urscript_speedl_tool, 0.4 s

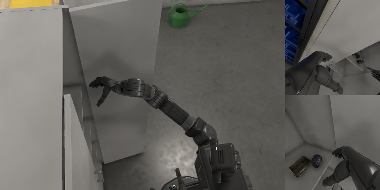R -163 1088 670, -65 71 -25, -35 0 94, 91, tips 15 -6 124, 21 100 126, 4 100 126, -12 100 122, -28 98 106. L 131 1062 281, -46 34 82, 77 -31 55, 96, tips 15 12 123, 21 -106 124, 4 -106 125, -13 -107 122, -28 -104 102. Camera 2476, 4 85 52, 100 -4 0

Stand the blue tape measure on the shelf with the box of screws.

halt
